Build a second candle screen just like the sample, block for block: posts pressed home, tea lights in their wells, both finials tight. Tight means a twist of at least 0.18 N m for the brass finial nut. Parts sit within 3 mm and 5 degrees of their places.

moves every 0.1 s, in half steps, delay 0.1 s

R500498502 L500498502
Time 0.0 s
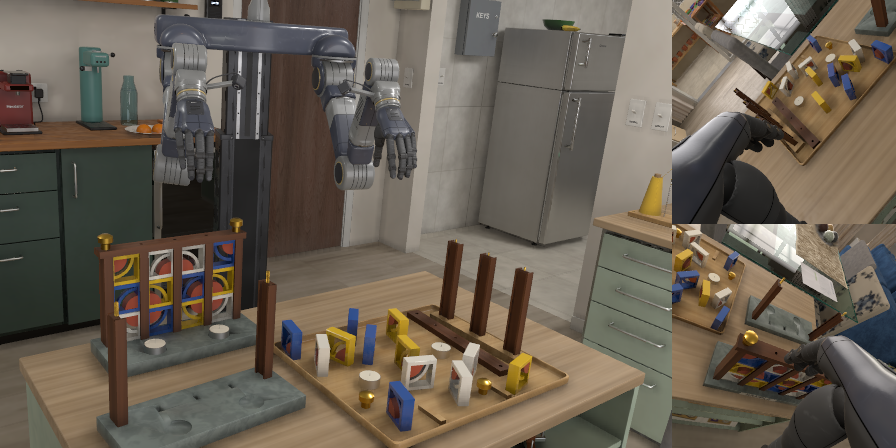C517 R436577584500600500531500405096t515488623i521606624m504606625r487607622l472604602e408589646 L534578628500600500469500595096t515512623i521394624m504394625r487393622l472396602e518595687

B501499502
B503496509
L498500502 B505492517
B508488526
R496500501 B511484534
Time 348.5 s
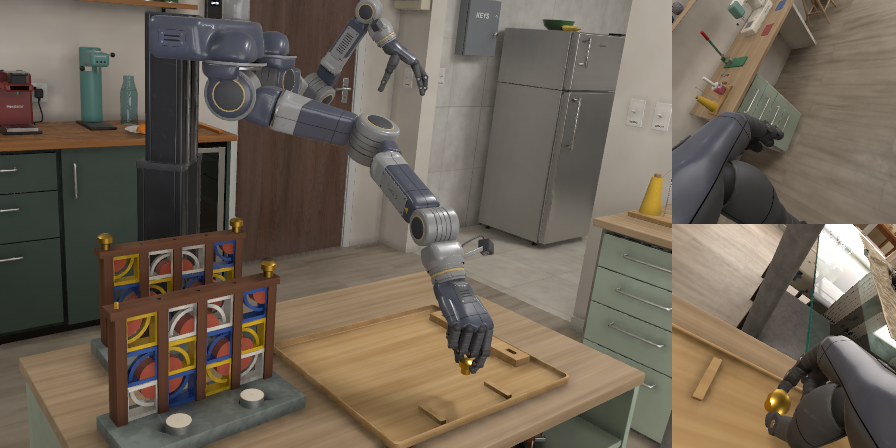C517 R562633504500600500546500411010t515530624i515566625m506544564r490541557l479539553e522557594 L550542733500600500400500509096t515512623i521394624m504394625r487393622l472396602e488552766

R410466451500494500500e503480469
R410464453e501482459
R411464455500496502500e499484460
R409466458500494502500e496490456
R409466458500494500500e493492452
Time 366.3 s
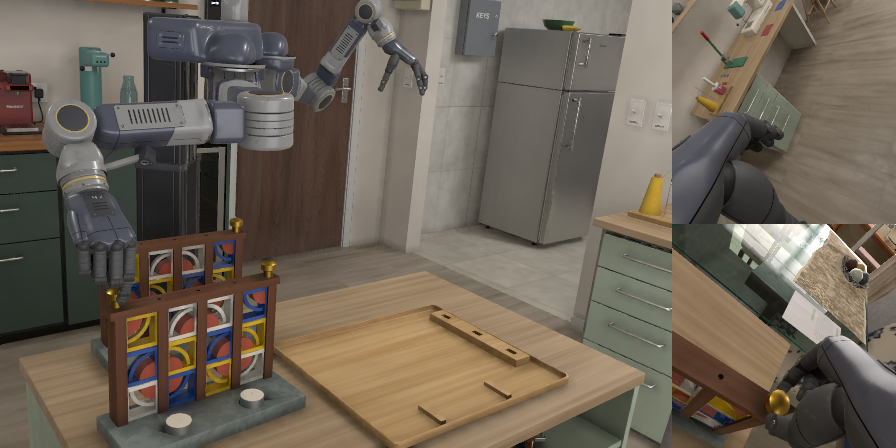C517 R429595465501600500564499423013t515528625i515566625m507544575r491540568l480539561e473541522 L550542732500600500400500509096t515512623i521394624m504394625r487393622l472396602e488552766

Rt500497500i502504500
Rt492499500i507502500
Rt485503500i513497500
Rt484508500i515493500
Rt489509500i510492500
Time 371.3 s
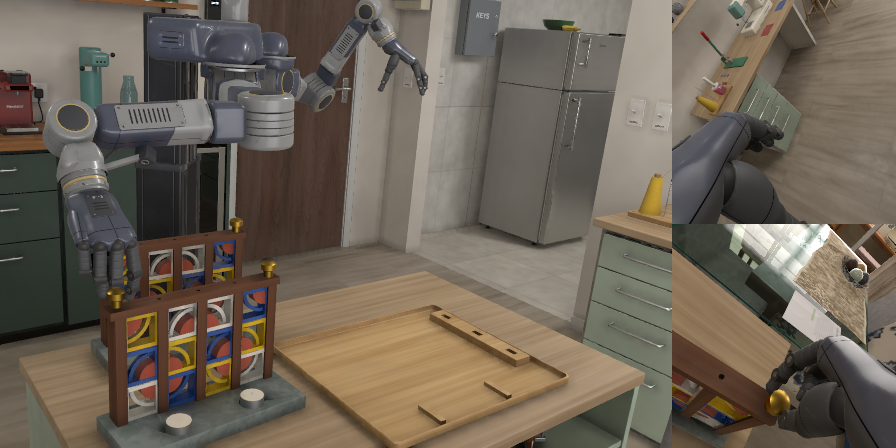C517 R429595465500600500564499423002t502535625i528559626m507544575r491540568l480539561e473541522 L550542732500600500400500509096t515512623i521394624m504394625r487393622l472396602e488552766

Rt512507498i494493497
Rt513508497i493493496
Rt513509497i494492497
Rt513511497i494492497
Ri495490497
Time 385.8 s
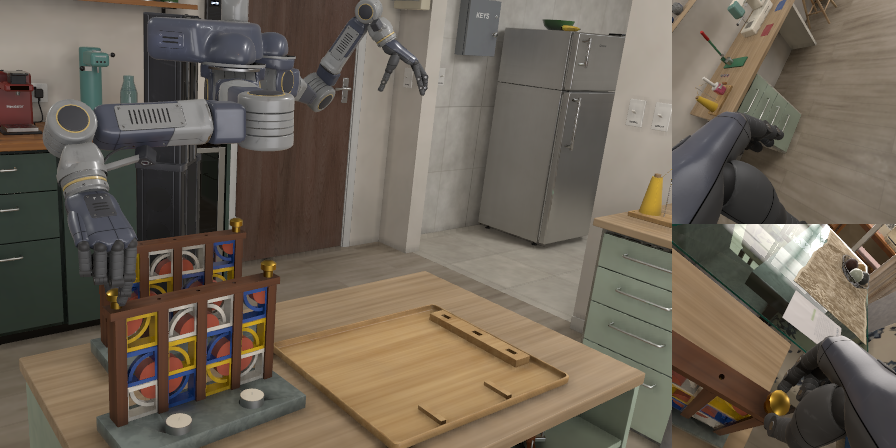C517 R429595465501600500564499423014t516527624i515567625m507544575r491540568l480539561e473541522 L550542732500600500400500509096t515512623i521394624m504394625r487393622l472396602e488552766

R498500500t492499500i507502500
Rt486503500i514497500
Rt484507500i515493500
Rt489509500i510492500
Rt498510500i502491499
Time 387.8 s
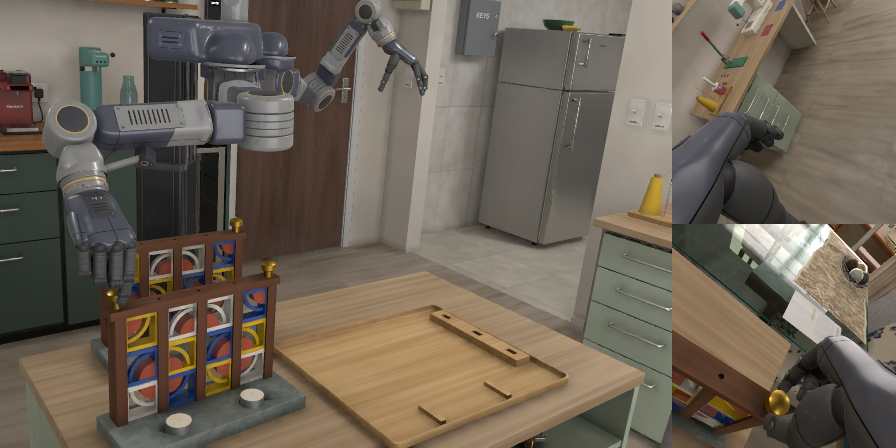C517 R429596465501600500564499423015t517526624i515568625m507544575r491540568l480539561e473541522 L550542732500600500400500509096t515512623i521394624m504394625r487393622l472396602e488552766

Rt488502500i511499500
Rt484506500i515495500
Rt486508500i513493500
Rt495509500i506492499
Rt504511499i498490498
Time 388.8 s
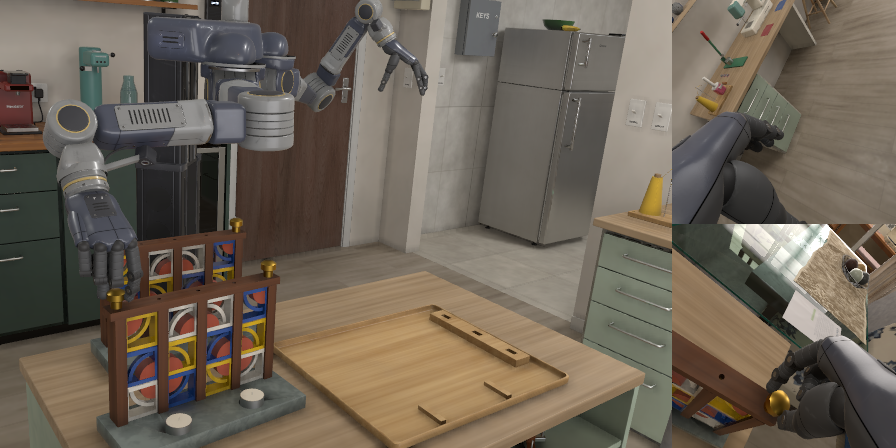C517 R429596465500600500564499423002t502535625i528559625m507544575r491540568l480539561e473541522 L550542732500600500400500509096t515512623i521394624m504394625r487393622l472396602e488552766

Rt513507497i494494497
Rt513508497i494493497
Rt513510497i494492497
Rt511511497i494491497
Rt510512496
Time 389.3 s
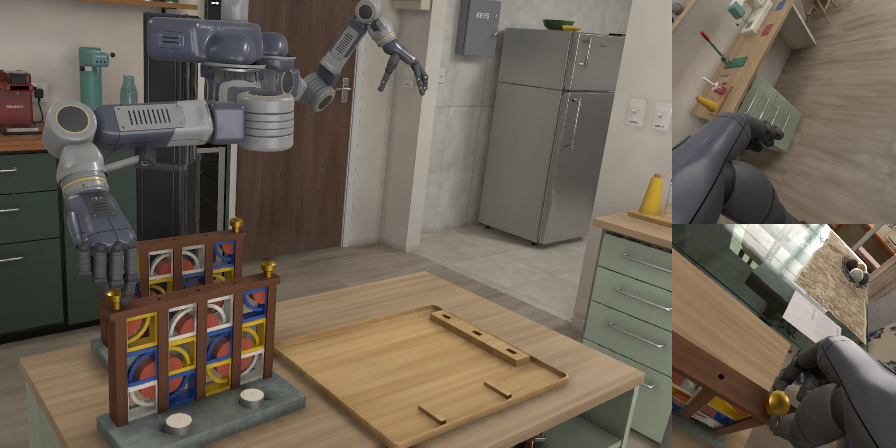C517 R429596465501600500564499423010t512529625i518564625m507544575r491540568l480539561e473541522 L550542732500600500400500509096t515512623i521394624m504394625r487393622l472396602e488552766

Rt505500499i497501500
Rt503498499i498504500
Rt502496500i499506500
Rt498497500i502504500
Rt491500500i509501500
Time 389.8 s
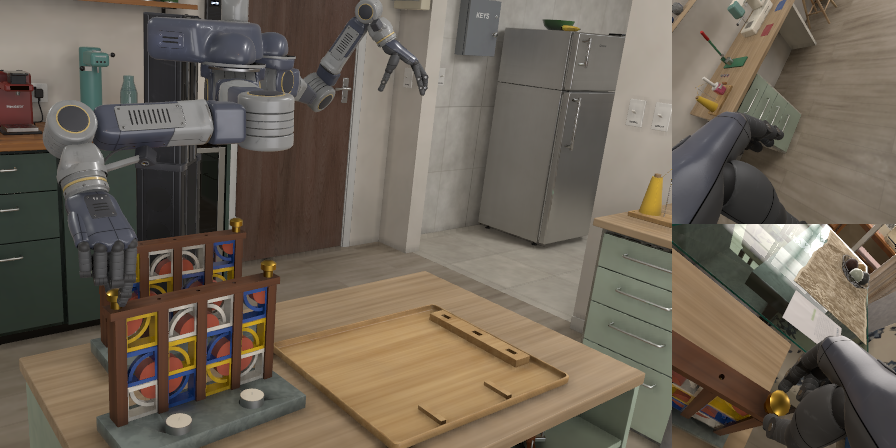C517 R429596465501600500564499423016t516525624i515569625m507544575r491540568l480539561e473541522 L550542732500600500400500509096t515512623i521394624m504394625r487393622l472396602e488552766

Rt485504500i514496500
Rt484508500i515493500
Rt491509500i509492500
Rt500510500i500491499
Rt508512499i494488497
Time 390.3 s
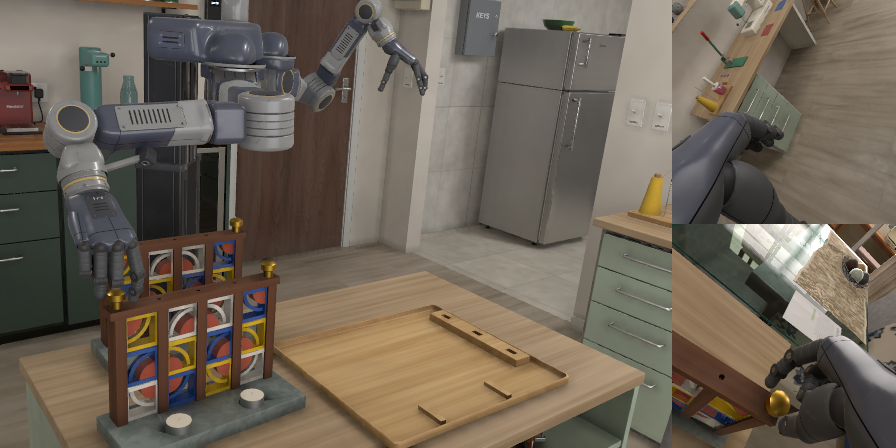C517 R429596465500600500564499423006t499533625i532562625m507544575r491540568l480539561e473541522 L550542732500600500400500509096t515512623i521394624m504394625r487393622l472396602e488552766

Rt509511499i493488497
Rt510507499i495493498
Rt510506499
Rt511506499i494494497
Rt512507498i494494497
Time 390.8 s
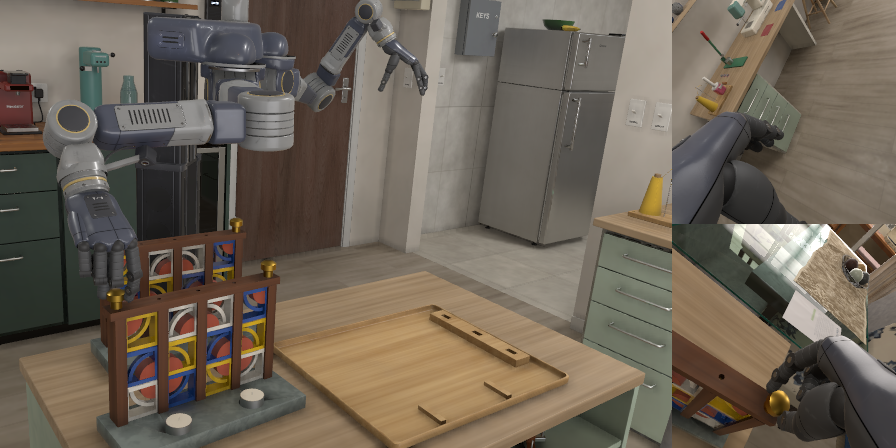C517 R429596465500600500564499423003t503534625i527560625m507544575r491540568l480539561e473541522 L550542732500600500400500509096t515512623i521394624m504394625r487393622l472396602e488552766

Rt512508498i493494497
Rt513509497i494492497
Rt512510497i494491497
Rt511511496i495490497
Ri497490497
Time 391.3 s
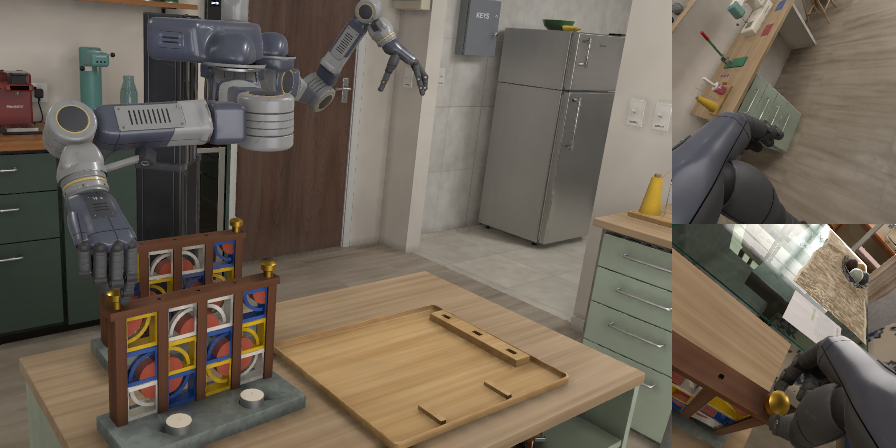C517 R429596465500600500564499423010t511529625i518564626m507544575r491540568l480539561e473541522 L550542732500600500400500509096t515512623i521394624m504394625r487393622l472396602e488552766

Rt504499500i497503500
Rt503496500i499506500
Rt501497500i501505500
Rt494498500i506503500
Rt487502500i513498500
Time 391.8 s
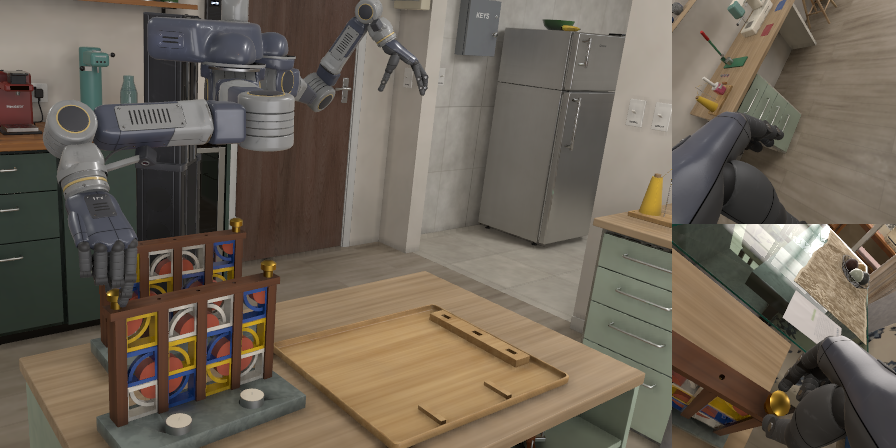C517 R429596465501600500564499423016t516525625i515569625m507544575r491540568l480539561e473541522 L550542732500600500400500509096t515512623i521394624m504394625r487393622l472396602e488552766

Rt483507500i515494500
Rt488509500i512492500
Rt496510499i503491499
Rt505511499i496489498
Rt509512499i493488497
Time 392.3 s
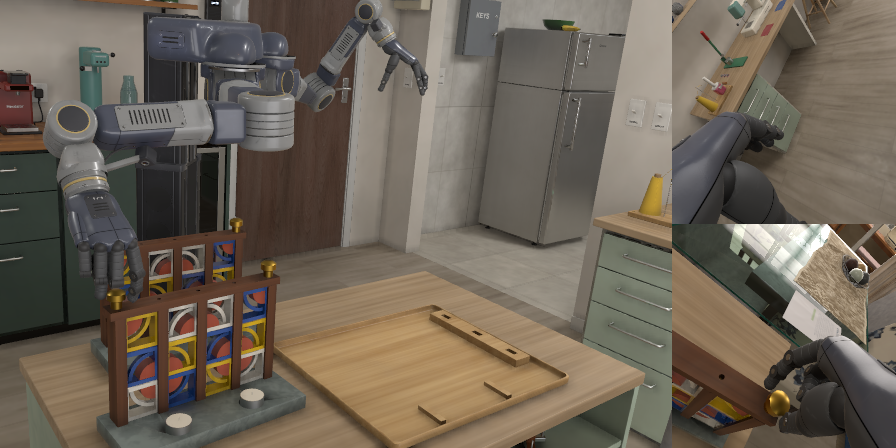C517 R429596465500600500564499423001t500535625i530559625m507544575r491540568l480539561e473541522 L550542732500600500400500509096t515512623i521394624m504394625r487393622l472396602e488552766

Rt511507500i495493498
Rt510506499
Rt511506498i495494497
Rt512507498i494494497
Rt512507498i493494497
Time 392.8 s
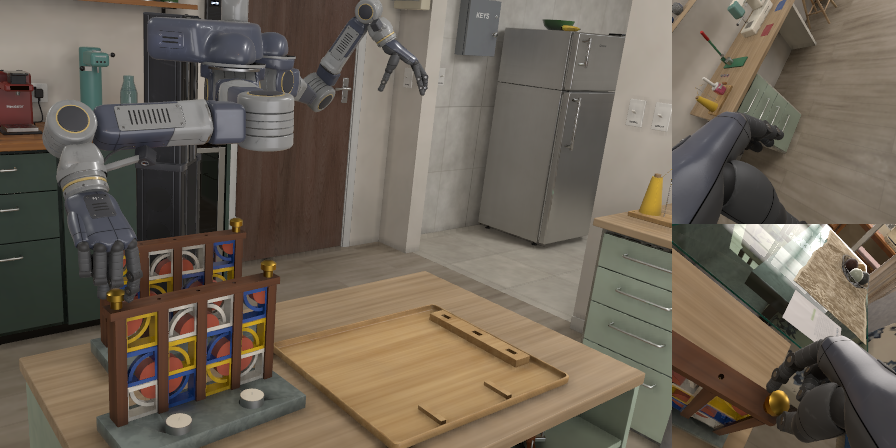C517 R429596465501600500564499423004t504533624i527560625m507544575r491540568l480539561e473541522 L550542732500600500400500509096t515512623i521394624m504394625r487393622l472396602e488552766

Rt513509497i493493497
Rt512510497i493492497
Rt512511497i494491497
hold
Rt505500499i498502500
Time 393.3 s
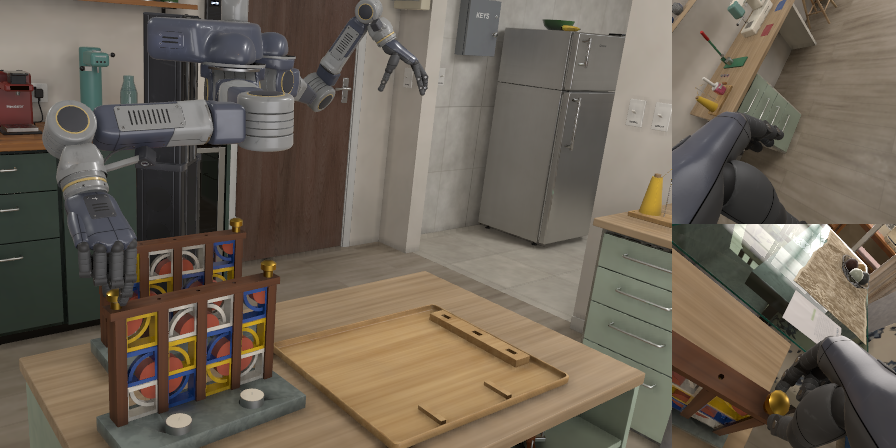C517 R429596465501600500564499423010t514529625i516564625m507544575r491540568l480539561e473541522 L550542732500600500400500509096t515512623i521394624m504394625r487393622l472396602e488552766

Rt503497499i499505500
Rt502496499i499505500
Rt497497500i503504500
Rt489501500i510500500
Rt484505500i515495500
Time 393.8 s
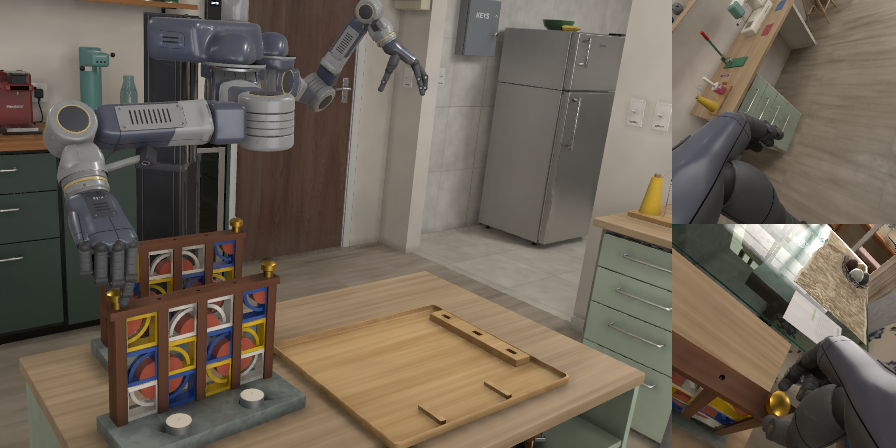C517 R429596465500600500564499423017t513525624i519570625m507544575r491540568l480539561e473541522 L550542732500600500400500509096t515512623i521394624m504394625r487393622l472396602e488552766

Rt485508500i514492500
Rt493509500i507492499
Rt502511500i499490499
Rt508512499i494489497
Rt511508500i494491498
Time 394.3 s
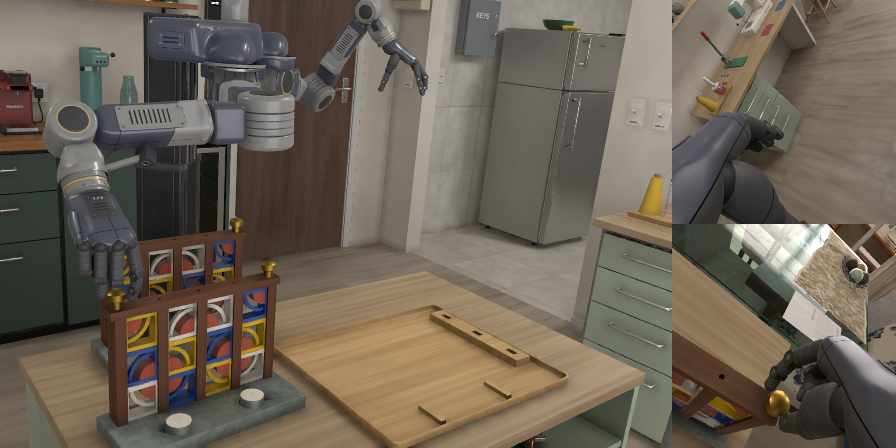C517 R429596465500600500564499423000t501536625i530558625m507544575r491540568l480539561e473541522 L550542732500600500400500509096t515512623i521394624m504394625r487393622l472396602e488552766

hold
Rt510506499i495494498
Rt510506498i494494497
Rt511507498i493493497
Rt512508497i493493496
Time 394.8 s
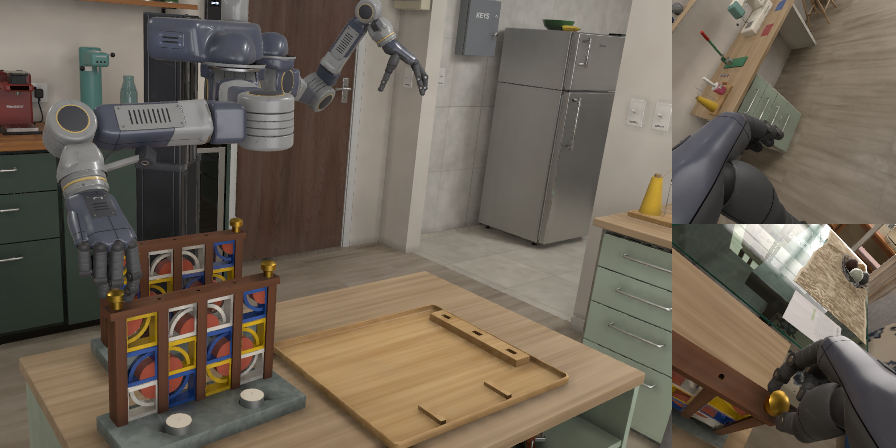C517 R429596465500600500564499423005t504533625i526561625m507544575r491540568l480539561e473541522 L550542732500600500400500509096t515512623i521394624m504394625r487393622l472396602e488552766

Rt513509497i494492497
Rt512511497i494491497
Rt511512496
Rt505501499i496501500
Rt503498499i498503500
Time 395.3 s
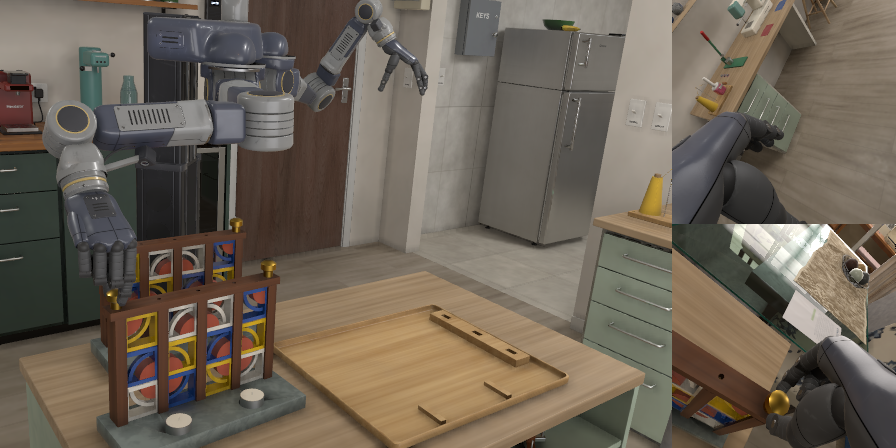C517 R429596465500600500564499423011t515529625i515565625m507544575r491540568l480539561e473541522 L550542732500600500400500509096t515512623i521394624m504394625r487393622l472396602e488552766

Rt502496500i499505500
Rt499497500i501504500
Rt493499500i508502500
Rt486503500i514497500
Rt484508500i515493500
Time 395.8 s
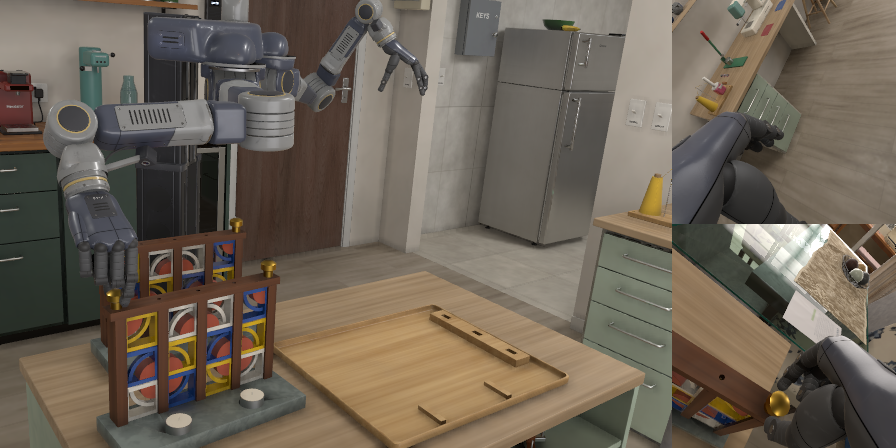C517 R429596465500600500564499423017t512525624i519569626m507544575r491540568l480539561e473541522 L550542732500600500400500509096t515512623i521394624m504394625r487393622l472396602e488552766

Rt489509500i510492500
R498500502t498510500i502491499
Rt506511499i495489498
Rt510512499i493489497
Rt511507500i495493498
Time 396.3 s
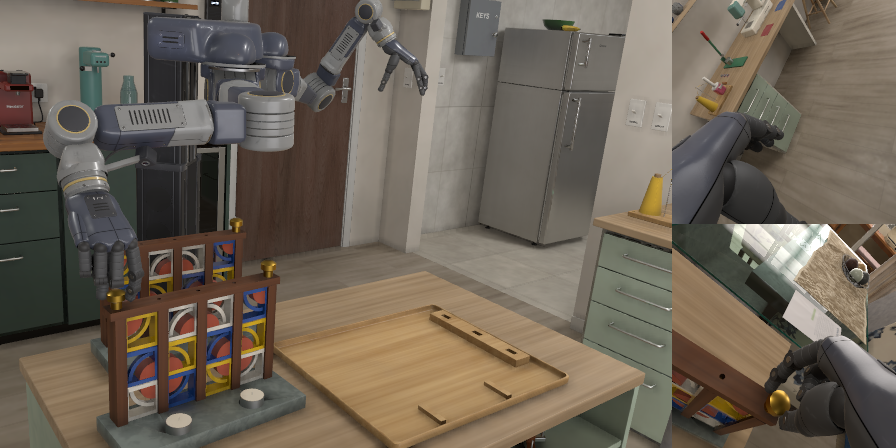C517 R429596465500600500564499423000t501536625i529558625m507544575r491540568l480539561e473541522 L550542732500600500400500509096t515512623i521394624m504394625r487393622l472396602e488552766

Rt510506499i495494497
Rt511506498i495494497
Rt512507498i494494497
Rt512508498i493493497
Rt512509497i493493497
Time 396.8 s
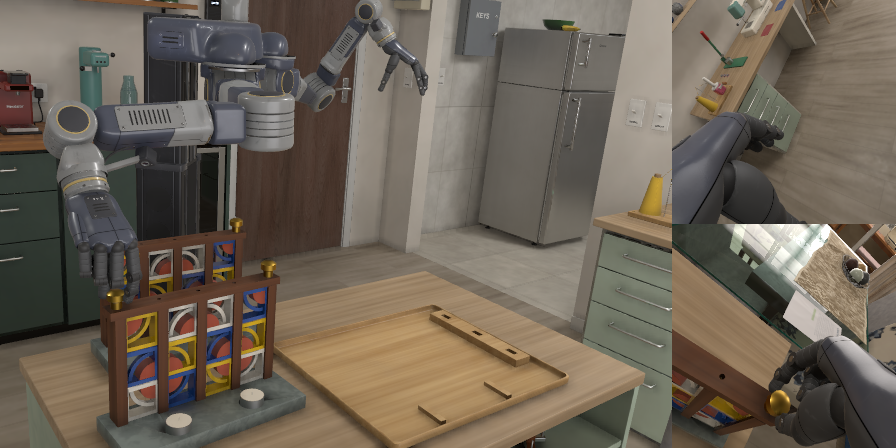C517 R429596465500600500564499423007t506531625i524562625m507544575r491540568l480539561e473541522 L550542732500600500400500509096t515512623i521394624m504394625r487393622l472396602e488552766

Rt512510497i494492497
Rt511511496i495490497
Rt510512496
Rt505500500i498502500
Rt502497500i499505500
